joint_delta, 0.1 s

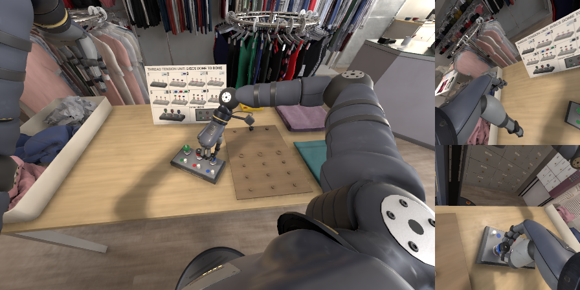R joints 101 55 -113 103 130 -62 -76, 446 -191 89, 0 -1 -100, -32 95 -1, 18, tips 16 31 124, 24 63 125, 6 64 124, -10 43 56, -22 42 51. L joints 90 6 -41 78 39 -115 43, 609 47 377, 0 0 -100, -100 0 0, 96, tips 15 12 123, 21 -106 124, 4 -106 125, -13 -107 122, -28 -104 102. Torso joints 652. Base. Camera 120 -38 543, 59 -32 -74, -47 -88 0

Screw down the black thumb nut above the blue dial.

R538556456581426636710485t503516495i499494498m500495499r500500500l500500500 L500500500501500500500500
